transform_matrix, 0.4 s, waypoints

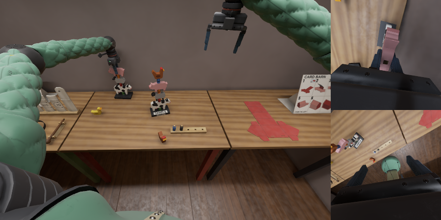R 761 -28 546, 0 0 -100, 0 -100 0, 110. L 921 673 249, 0 0 -100, 97 25 0, 24. Base. Camera 145 29 739, 68 21 -70, 30 -96 0
right matrix: 1.000 0.000 -0.001 0.761 0.000 -1.000 -0.002 -0.028 -0.001 0.002 -1.000 0.546; gripper: 0.110
left matrix: -0.250 0.968 -0.002 0.921 0.968 0.250 0.000 0.673 0.000 -0.002 -1.000 0.249; gripper: 0.024
base: 0.000 0.000 0.000

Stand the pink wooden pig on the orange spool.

right matrix: 1.000 0.000 -0.002 0.762 0.000 -1.000 -0.002 -0.028 -0.002 0.002 -1.000 0.545
left matrix: -0.248 0.969 -0.003 0.921 0.969 0.248 0.000 0.674 0.001 -0.002 -1.000 0.248; gripper: 0.056
